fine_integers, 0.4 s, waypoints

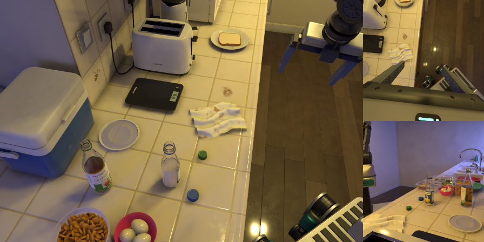R 24 -429 349, -19 -29 -94, -67 73 -9, 128. Camera 639 -72 853, -34 -57 -75, -86 52 -1
2416,-42879,34931,10075,-26488,3008,12800

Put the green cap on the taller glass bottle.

11888,-41523,29673,11293,-25013,4111,10083
